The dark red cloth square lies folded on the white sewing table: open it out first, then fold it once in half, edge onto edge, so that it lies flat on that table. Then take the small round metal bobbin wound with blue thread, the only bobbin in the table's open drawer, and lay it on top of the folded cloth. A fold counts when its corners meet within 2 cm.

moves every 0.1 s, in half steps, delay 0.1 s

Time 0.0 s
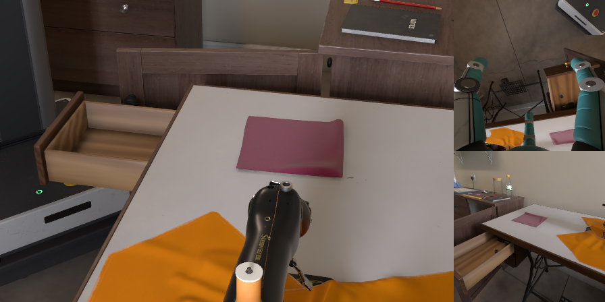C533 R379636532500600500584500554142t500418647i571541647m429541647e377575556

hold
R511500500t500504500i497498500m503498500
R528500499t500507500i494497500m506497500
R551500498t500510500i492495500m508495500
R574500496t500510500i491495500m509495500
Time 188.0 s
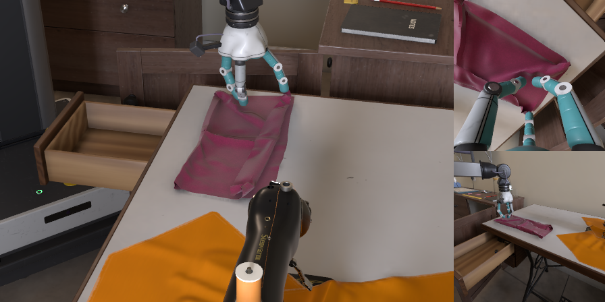C533 R507667556503600501517499599058t500485647i512507647m429541647e488606573

R500490500e500490500
R500476500e500476500
R500466500e500466500
R500468500e500468500
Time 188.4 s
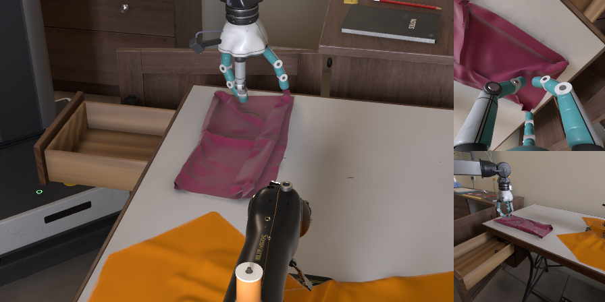C533 R507665556503600501517498599058t500485647i512507647m429541647e488604573

R500480500e500480500
hold
hold
Rt500501500i499499500
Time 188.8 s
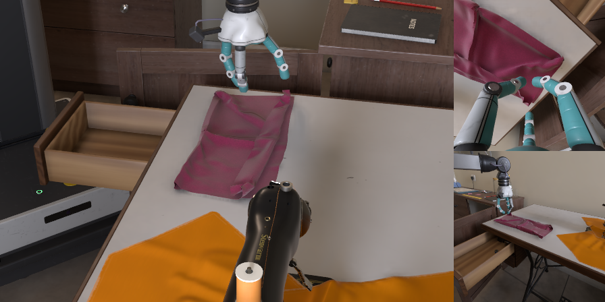C533 R507661556503600501517499599058t500485647i512507647m429541647e488599573

R505500502499502498500t500504500i497498500m503498500
R512498504501504497500m506496500
R515498505501506497500m508495500
R515500505501506497500m509495500
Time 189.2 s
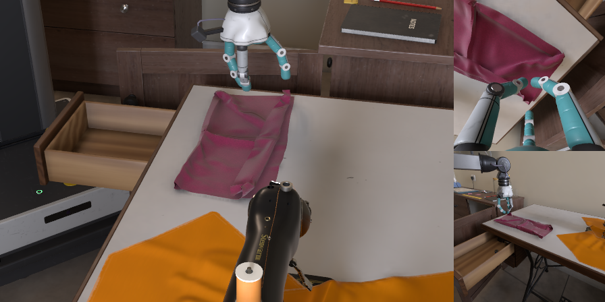C533 R509660557505600501520498598048t500489647i510505647m436537647e489599574

R515500505500506496500m509495500
R515500505500506496500m509495500
R513498505501506497500m509495500
R515498505503504497500m509495500
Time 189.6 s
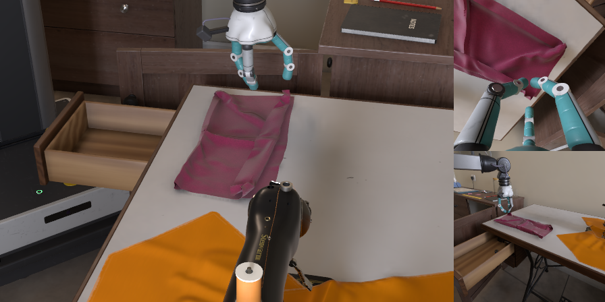C533 R513660558507600501524497597039t500489647i509505647m447531647e491599575

R515500505503504497500m509495500
R513500505501506497500m509495500
R513500505500506496500m509495500
R512498504500506496500m510494500
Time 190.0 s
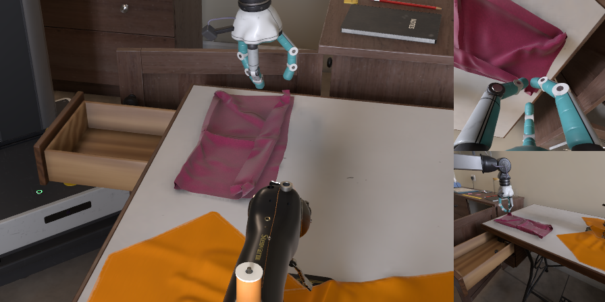C533 R516660559510599502527495596031t500489647i509505647m457524647e492599575

R510498503m510494500
Rm510494500
Rm510494500
Rm510494500
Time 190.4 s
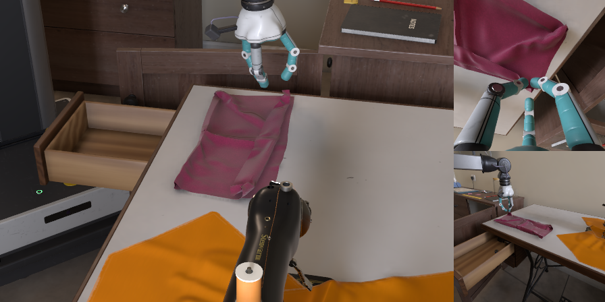C533 R517660559511599502529495596022t500489647i509505647m469518647e493599575

Rm510494500
R500506500m510494500
R500518500m511494500e500518500
R500528500m511494499e500528500
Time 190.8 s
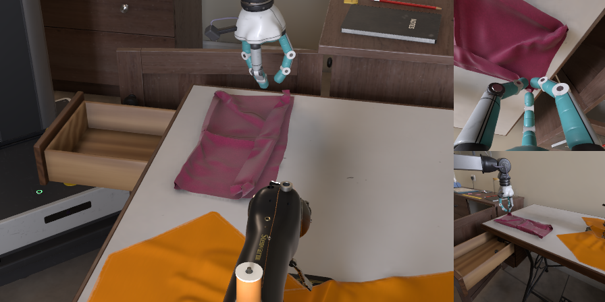C533 R517661559511599502529495596014t500489647i509505647m480511647e493599575

R500526500m506497499e500526500
R500514500m506497499e500514500
Rm504498500
hold
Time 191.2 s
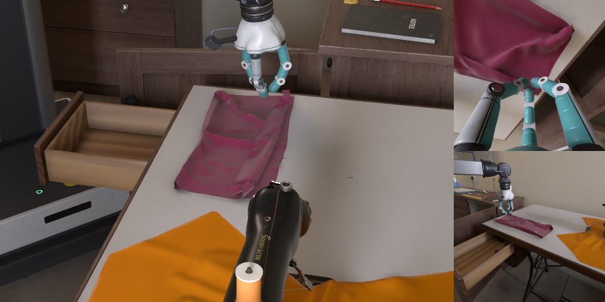C533 R517665559511599502529495596007t500489647i509505647m489506647e493604575

hold
hold
R498504501
R498514501e500514500
R500526500e499526498
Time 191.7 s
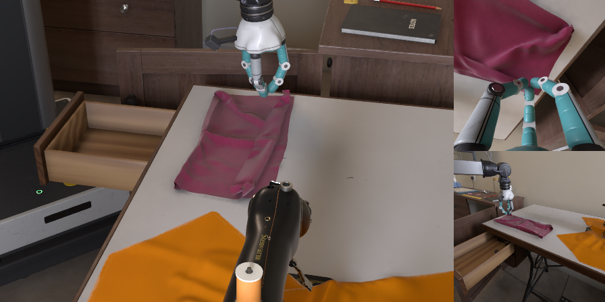C533 R517666559511599502529495596005t500489647i509505647m491505647e493604575

R502530499e501530497
R500520500e501520497
hold
hold
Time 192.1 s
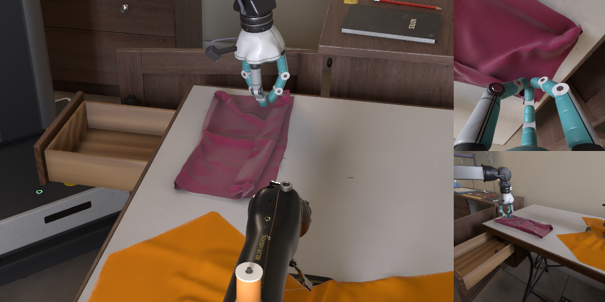C533 R517671559511599502529495596005t500489647i509505647m491505647e493610575

hold
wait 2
R500502500
R500504500
R500506500
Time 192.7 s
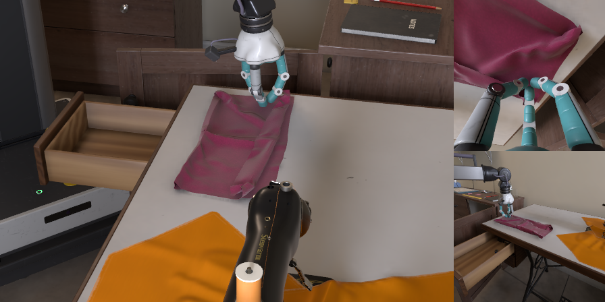C533 R517671559511599502529495596005t500489647i509505647m491505647e493610575

R500506500
R500506500
R500508500
R502510499
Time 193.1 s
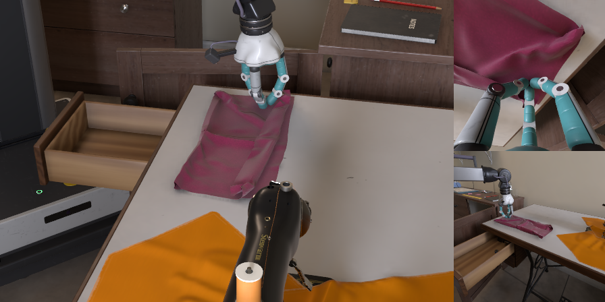C533 R517672559511599502529495596004t500490646i508505646m491505647e493611575

R502500499e500498500
Rt500497502
Rt500496502i504500502
hold
